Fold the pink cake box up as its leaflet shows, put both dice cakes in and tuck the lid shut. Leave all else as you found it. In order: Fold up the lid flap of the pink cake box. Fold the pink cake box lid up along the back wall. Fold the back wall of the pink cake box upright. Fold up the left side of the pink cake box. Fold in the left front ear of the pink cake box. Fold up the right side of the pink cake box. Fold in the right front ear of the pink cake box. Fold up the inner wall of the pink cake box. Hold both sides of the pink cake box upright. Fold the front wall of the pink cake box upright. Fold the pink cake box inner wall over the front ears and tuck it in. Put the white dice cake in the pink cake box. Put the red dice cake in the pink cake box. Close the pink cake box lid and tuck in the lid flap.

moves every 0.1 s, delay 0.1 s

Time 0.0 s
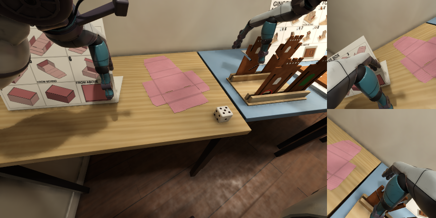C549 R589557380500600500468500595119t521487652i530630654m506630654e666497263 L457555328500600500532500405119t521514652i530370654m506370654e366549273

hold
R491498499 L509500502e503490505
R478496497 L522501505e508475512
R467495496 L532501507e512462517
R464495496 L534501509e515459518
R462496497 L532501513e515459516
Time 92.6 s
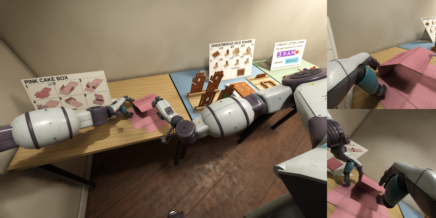C549 R490634363464570562465428560031t521532653i530584655m506584654e623570332 L445654379540588525507525403077t521464654i530367652m506366654e352568264

R496538507512500507500e481533501
R491522517507500503500e482518504 Li501500500
R489509522504501501500e486507506
R490503520503501501500e488504506
R491496518503500502500e491501506 Li500502501
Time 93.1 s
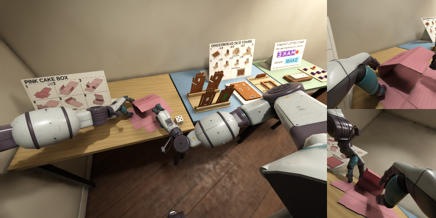C549 R488647366458553573473415546031t521532653i530584655m506584654e616583332 L445654379540588525507525403078t521464654i530367652m506366654e352568264

R490488519503500502500e493497506 Li500506502
R489482521503500502500e494494507
R488480522503500502500e494493507
R489482523503500502500e494493507 Li499506502
R489481525503500502500e493493507 Li499506502
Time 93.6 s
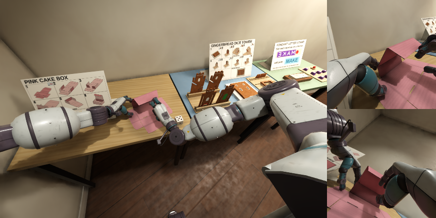C549 R483640375456547576476412541031t521532653i530584655m506584654e612581335 L445654379540588526507525403077t521465654i530370653m506366654e352568264

R488484526503500502500e491494507
R487488526503500502500e489497508
R486492526504500502500e486499508 Li501493498
R487497524503500502500 L501511501500500501500i502491497
R491498516502500501500 L502511502500504504500i502489496
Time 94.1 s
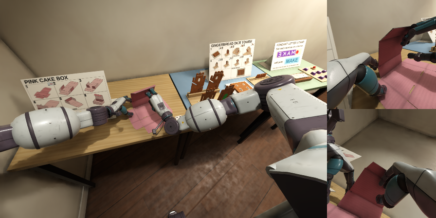C549 R476632387454541579480409536031t521532653i530584655m506584654e607579339 L445654379540588526507525403075t521464654i530372654m506366654e352568264

R496501507 L504510502500509507500i502489495
R500503501 L505510502500512509500
R501504501 L506510502500513510500i501498499
R501504500 L506510502500514511500
R500504501 L505510502500513510500
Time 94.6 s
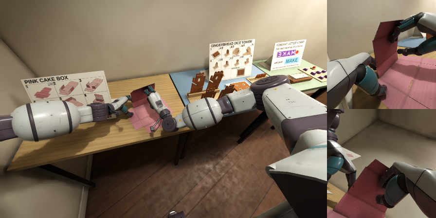C549 R474632391454539580480408534031t521532653i530584655m506584654e605580340 L446654380534592520491524403081t522464654i531359649m506366654e354558271

R500503501 L502510502500508507500
L501510501i501499499
hold
Ri500502501
hold
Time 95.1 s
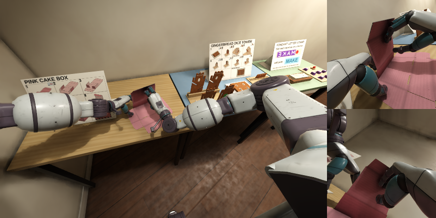C549 R474632390454539580481408534031t521532653i530583654m506584654e605580340 L447654380528595515478522405080t523465654i531364651m506366654e357550277

Ri500503501
hold
R499502502
R501503499i500504500
R501503497
hold
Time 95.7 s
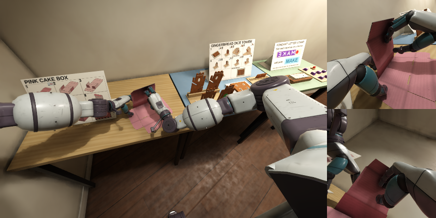C549 R474632390454539580480408534031t521532653i530583655m506584654e605580340 L447654380528595515478521405079t523465654i531366652m506366654e358549277

R500501501 Li500499500
L500510500501501501500
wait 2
Ri500500501
R499502502
hold
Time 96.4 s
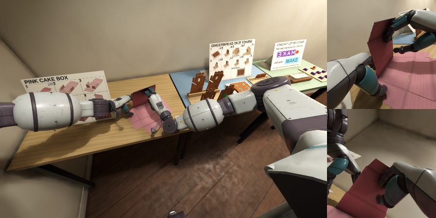C549 R475633389454539580480408534032t521532653i530585655m506584654e606581339 L447654380527595515478521405079t522465654i531365652m506366654e358549277

Ri499500500
R499502503
hold
Ri500500499
Li499503501
Ri501500500 Li499505501
Li499504501
hold
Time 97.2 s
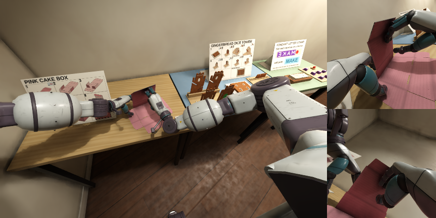C549 R475633389454539580480408534031t521532653i530584654m506584654e605581339 L447654380527595515478521405077t522465654i530369653m506366654e358549277

Li500501501
Li500502501
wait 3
Rm501500500
hold
hold
R505501492498500499500e506496499 L498510500501495497500e495522490
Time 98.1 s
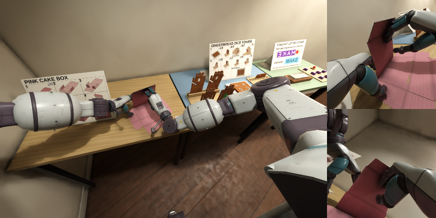C549 R475633389454539580481408534031t521532653i530584655m506584654e605581339 L447654380527595515478521405076t522465654i530371654m506366654e358549277

R512501481496500498500m500501500e514493495 L497510499502490493500e490536480
R518503472495499497500e521493491 L495511498502486491500e488548472
R520505469494500496500m499500500e523495488 L495511498503485491500i500501500e489553470
R521509466492500496500e523496487 L496511498504485492500i500502500e493552471
R499501503500500500500e499500501 L500501502500501500500e500498501
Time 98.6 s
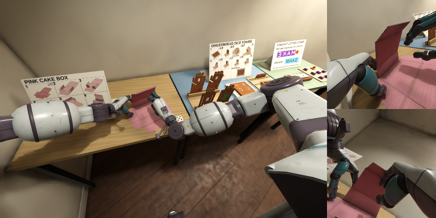C549 R482634379455546577477411539032t521532653i530584655m506585654e613578336 L446654379534592521496523403075t521464654i530372654m506366654e354560269

L501501503e503483511
Le503487509
Li500501500
hold
hold
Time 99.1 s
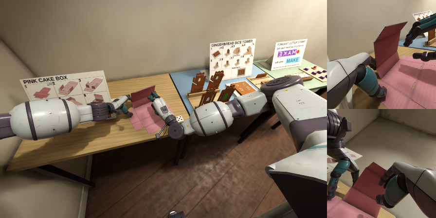C549 R482634379455546577477411539031t521532653i530584655m506584654e613578336 L446653379534592520495523403079t519469655i530374654m506366654e354558269

Li500501500
Li499502500
R504502492497500499500 L499505500501496499500
R500500500500500500500 L500500500500500500500
hold
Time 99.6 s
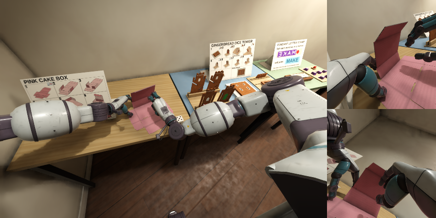C549 R482634378455547576477411540031t521532653i530584655m506584654e613578335 L446653379534592521497523403078t518470655i529376654m506366654e354559269

hold
Li500501501
hold
hold
R507502488497500498500e507495498 L499505500502495498500
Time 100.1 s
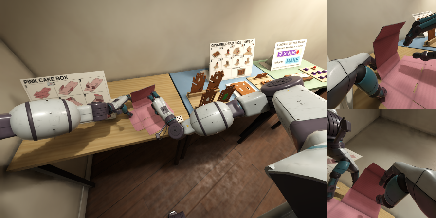C549 R482633379455545577477411539031t521532653i530584655m506584654e613578335 L447653379534592520495523403080t517472655i529376654m506366654e354558269

R515504473492500496500e517491492 L498508499504488496500
R522504461489500494500e525489487 L496511496504483495500
R522502458488500493500e526490486 L496513497505482495500
R516503470491500495500e519493490 L498513499505487496500
R507502488
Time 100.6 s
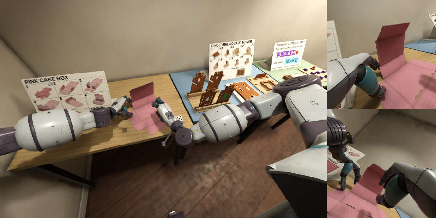C549 R489635366459558571471418550031t521532653i530584655m506584654e621575332 L445653379534589530515527405076t518468654i529377655m506366654e353571264

hold
hold
hold
R500501502
hold
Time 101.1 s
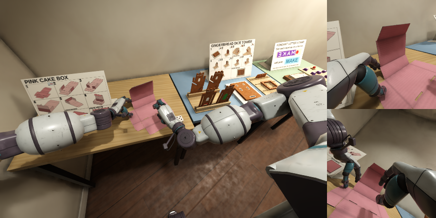C549 R491635362460561568469421553031t521532653i530584655m506584654e623574331 L445653379534588534520528406075t518466654i529377655m506366654e353574261

hold
R500500503
hold
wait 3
R497501503 L499512504 B499498500
R495501504 L496512505 B497496500
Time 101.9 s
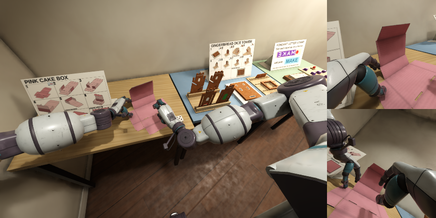C549 R491635362460561568469421553031t521532653i530584655m506584654e624574331 L445653379534588534520528406075t518466654i529377655m506366654e353574261

R492502504 L492512505 B496493500
R490502505 L490512505 B494491500
R487501505 L488512506 B493488500
R486501506 L487512507 B492487500
R486501505e486502509 L487512506e499506495 B492487500
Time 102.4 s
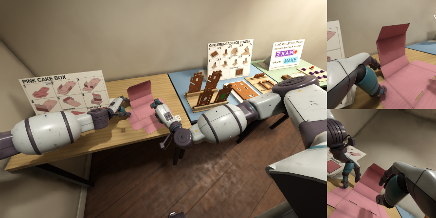C549 R487635363460561568469421553031t521532653i530584655m506584654e620575333 L440653380534588534520528406075t519467654i529377655m506366654e352573260

R485501506 L487512506e499505496 B492487500
R485501506 L487512506i500501500 B493488500
R487502505 L488512506i500502500 B494489500
R490501505 L490512506 B495491500
R492501504 L493512505 B496493500
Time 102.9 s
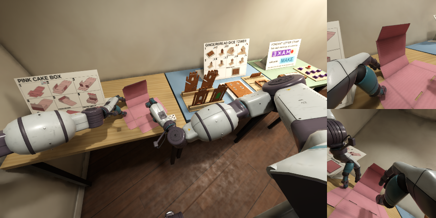C549 R480635364460561568469421553031t521532653i530584655m506584654e613577337 L433653381534588534520528406074t518466654i529378655m506366654e350571258

R494501503 L496512504 B497496500
hold
hold
Li500501500
hold
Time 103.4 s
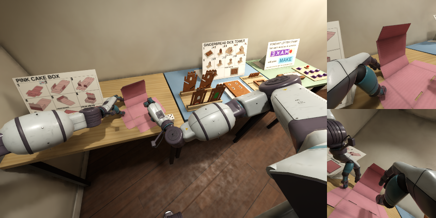C549 R478634365460561568469421553031t521532653i530584655m506584654e611578338 L431653382534588534520528406074t518466654i529378654m506366654e349570257

hold
R497501512495499497500t500501500i500499500 L500494502500500500500t500504500i501501500m500505500
R495501521491498494500t500504500i500495500m500496500 L499486501500501500500t502498499i501504500m500508500
R494499526489497493500t500508500i500492500m500493500e501474507 L492480498503504502500i501508500m500511500
R495501522489496493500t500510500i500494500m500490500e500473508 L485485489505508503500t502493499i500510500m500511500
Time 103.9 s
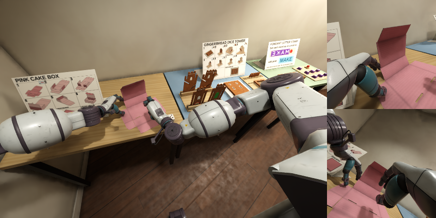C549 R477635368462566565466425557029t521533653i530583655m506583654e612575337 L431650381534588533520528406073t519469654i530381655m506370654e349568256

R494500521489497492500t500504500i500494500m500495500 L486490486507512505500t501493500i500511500m500511501
R494500522488497492500t500504500i500496500m500496500 L493496487507515506500t501495500i500511500m500511501
R494500524488497492500t500502499i500497499m500499499 L500499491507516506500t500501500i500511500m500511500
R496502526488497493500t501507498i500495498m500497499e494473508 L501500493507516506500t500501500i500511500m500511500
R496503525488497493500t500501500i500499500m500499500e490472510 L502501493507516506500t500501500i500511500m500511500
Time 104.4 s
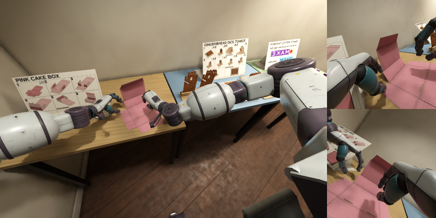C549 R474635379469582548453442567012t521542653i530574655m506574654e611562342 L427645376533587536497539408048t521460653i530397655m506387655e345565248

R495502524489497493500t500502500i500498500e488471510 L501499493508516506500t500501500i500511500m500511500
R494505522489497492500t500505498i500496499m500499499 L500501492507516505500t500499500i500511500m500511500
R494506523489497492500t500499500i500501500m500500501 L500501492507516505500i500511500m500511500
R494512522488497492500t500497501m500500501 L501501493507515506500t500498500i500511500m500511500
R495518521489497492500m500501501 L502502493508515506500t500498500i500507500m500512500
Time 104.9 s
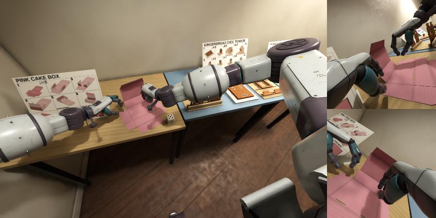C549 R472638391478593530443463573003t522547651i530569653m506572654e604549347 L427645373534586538468548419032t521462653i530415655m506404655e343567244

R495524519490497492500e471482513 L502500493508516506500i500505500m500512500
R496529515491497493500e469486512 L501501493507515505500i500504500m500511500
R497521509494498495500e479492508 L500500496504510503500t500496499i500503499m500501499
Re491497503 Lt501485496i500510497m500502498
Lt500501500i500501500m500503500
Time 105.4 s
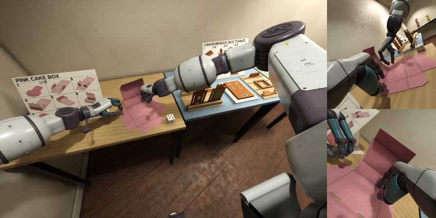C549 R470649398488598514436482575010t522543653i530573654m506573655e591542352 L428645369535585540445553436017t521459653i530424655m506420654e343570241

Lt501500500i500500501m500502500
Lt501496499i500503500m500503500
R500502500 Lt500504501i500498501m500500501
L499501500t499503501i500499500m500499501
R499502499 Lt499507502i500496501m500502501
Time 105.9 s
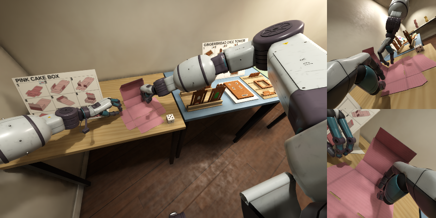C549 R470649398489598514436482575010t522543653i530573654m506573655e590542352 L428645369535585540445553436007t522453652i530429654m506422654e343570241

Li500498500
R500501498 Lt500502500
hold
hold
hold
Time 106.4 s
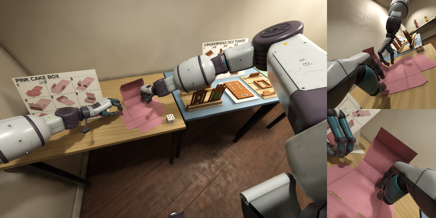C549 R470649398489598514436482575010t522543653i530573654m506573655e591542352 L428645369535585540445553436014t521459653i530425654m506424655e343570241

R499507499500498500500 L501506497500498500500
R499513498500497500500 L501512495500497500500
R500517498 L502518495
R500514499 L501516500
R501512500 L502515501
R501510501 L501513502
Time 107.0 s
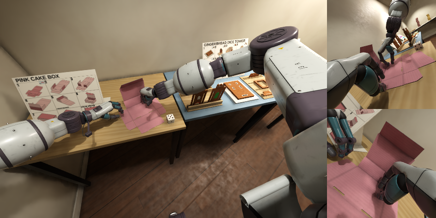C549 R469654397489598513434483573010t522543653i530573654m506573655e590546352 L428650368534585540446553434014t521459653i530425654m506424655e344575240

R501511501 L501509501
L501505502
L503501505
Rt500497501 L507501507
L509500508
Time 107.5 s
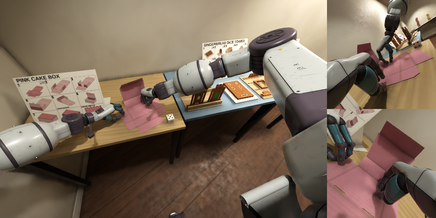C549 R469655398489599513434483573008t522545652i530573654m506573655e590546353 L429654369534585541446553434014t521459653i530425654m506424655e345578241

L508500507
Rt500496502 L505497506500499501500t501500500
L503494505499498501500t501497500
L504489505499497501500
Rt501495502 L504487504499497501500t502494499
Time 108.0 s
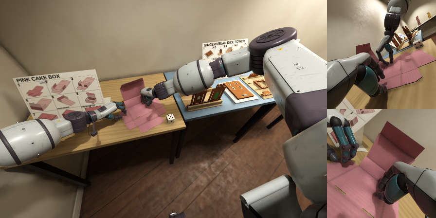C549 R469655398489599513434483573008t521545653i530573654m506573655e590546353 L432652371532586541447552433020t520465654i530425654m506424655e346575245

L505487505499497501500t502491498
L507486507498496501500t503490498
L510486509498496501500t504489498
Rt501494501 L513487510498496501500t504488498
L514491510498496500500t504487497
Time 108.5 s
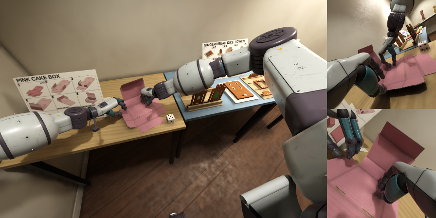C549 R469655398489599513434483573008t521544653i530573654m506573655e590546354 L434645373528587540450549429020t519465654i530425654m506424655e345564250

L514494511498497500500t505487497e505485518
Rt502494501e499505500 L510499509499498500500t505489497e504493513
Lt504495499
Rt501493502 Lt502500501
Rt500492502 Lt501504502
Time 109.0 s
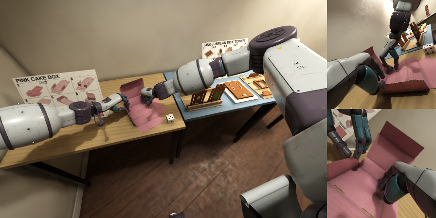C549 R469655398488599513434483573008t522544653i530573654m506573655e589545353 L438641375525589539453546425005t524450650i530425654m506424655e346557256

Lt500507502
Lt499508502
Rt501492502 Lt499509502
Lt499510503
Lt499510503
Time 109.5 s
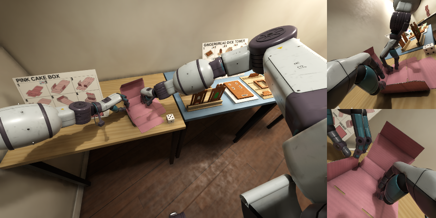C549 R469655398489599513434483573009t521544653i530573654m506573655e589545353 L438641375525588539453547425008t523453652i530425654m506424655e346557256

Lt499510502
Rt501491503 Lt499509502
hold
hold
Lt502504501
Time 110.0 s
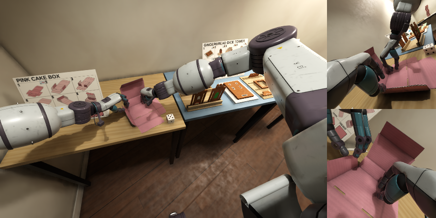C549 R469655398489598513434483573009t521544653i530573654m506573655e589545354 L438641375525589539453546425016t520461653i530425654m506424655e346556256

Lt503502501
Rt501490502 Lt504500500
Lt505498500
Lt505496499
Lt505495499
